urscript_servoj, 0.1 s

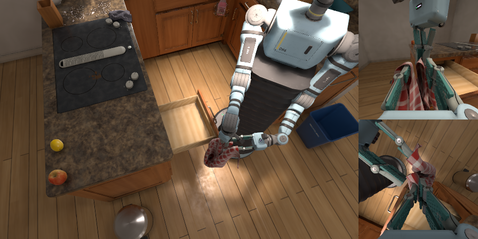R joints 47 -11 56 0 -104 115, 502 -100 996, -2 12 -99, 96 -29 -5, 2. L joints 16 -8 59 88 -54 73, 489 -47 993, 53 -85 -7, -85 -53 -1, 36. Torso joints 503. Camera 923 -159 1970, -39 -20 -90, -45 89 0
servoj([0.8207, -0.1895, 0.9846, -0.0062, -1.8167, 2.0073]) # right
rq_move(250) # right
servoj([0.2742, -0.1437, 1.0215, 1.5424, -0.9449, 1.2802]) # left
rq_move(179) # left
set_torso([0.503])

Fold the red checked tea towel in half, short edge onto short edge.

servoj([0.8116, -0.2032, 0.9985, -0.0178, -1.8217, 2.0129]) # right
rq_move(255) # right
servoj([0.2866, -0.1536, 1.0029, 1.5396, -0.9376, 1.2720]) # left
